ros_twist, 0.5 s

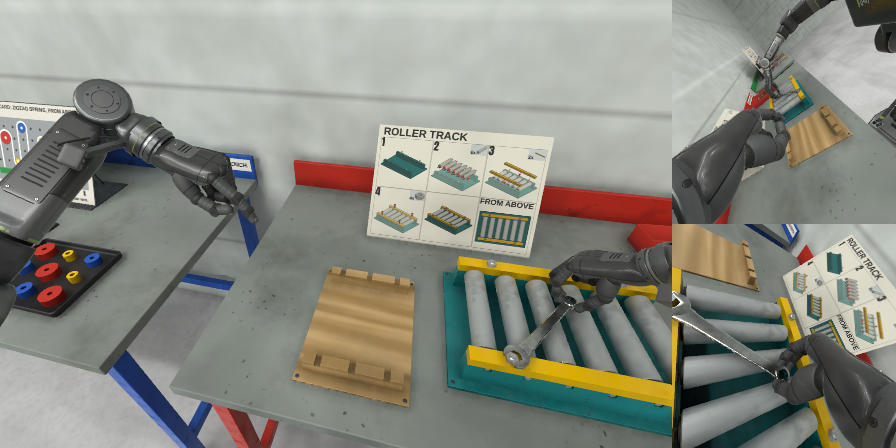R 555 -339 84, 1 -2 -100, 67 74 -1, 17, tips 16 34 124, 24 65 125, 7 67 125, -10 43 56, -22 42 50. L 474 289 254, 0 -26 -97, 0 97 -26, 0, tips 32 -78 95, 28 -109 121, 5 -40 64, -10 -38 59, -22 -37 55. Base. Camera 104 18 572, 76 16 -63, 20 -98 -1

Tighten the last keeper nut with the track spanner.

right_twist: {linear: {x: 0.012, y: -0.019, z: -0.002}, angular: {x: 0.00, y: 0.00, z: 0.00}}
right_gripper: {position: 0.002}
right_thumb: {thumb_x: 0.000, thumb_y: 0.000, thumb_z: 0.000}
right_index: {index_x: 0.000, index_y: 0.000, index_z: 0.000}
right_middle: {middle_x: 0.000, middle_y: 0.000, middle_z: 0.000}
right_ring: {ring_x: 0.000, ring_y: 0.000, ring_z: 0.000}
right_little: {little_x: 0.000, little_y: 0.000, little_z: 0.000}
left_twist: {linear: {x: 0.001, y: -0.001, z: 0.000}, angular: {x: 0.00, y: 0.00, z: 0.00}}
left_gripper: {position: 0.000}
left_thumb: {thumb_x: 0.000, thumb_y: 0.000, thumb_z: 0.000}
left_index: {index_x: 0.000, index_y: 0.000, index_z: 0.000}
left_middle: {middle_x: 0.000, middle_y: 0.000, middle_z: 0.000}
left_ring: {ring_x: 0.000, ring_y: 0.000, ring_z: 0.000}
left_little: {little_x: 0.000, little_y: 0.000, little_z: 0.000}
cmd_vel: {linear: {x: 0.000, y: 0.000}, angular: {z: 0.000}}
